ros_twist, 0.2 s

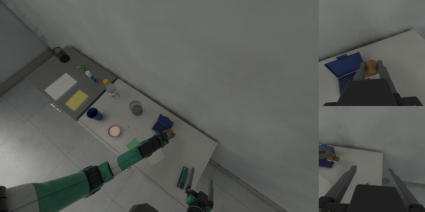R 277 -183 224, 75 4 -66, 6 -100 0, 80. L 390 42 101, 67 -22 -71, -30 -95 1, 29. Base. Camera 246 32 871, 30 21 -93, 57 -82 0

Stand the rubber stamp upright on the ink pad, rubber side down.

right_twist: {linear: {x: 0.000, y: 0.000, z: 0.000}, angular: {x: 0.00, y: 0.00, z: 0.00}}
right_gripper: {position: 0.080}
left_twist: {linear: {x: -0.010, y: 0.189, z: -0.031}, angular: {x: 0.00, y: -0.01, z: 0.09}}
left_gripper: {position: 0.000}
cmd_vel: {linear: {x: 0.000, y: 0.000}, angular: {z: 0.00}}
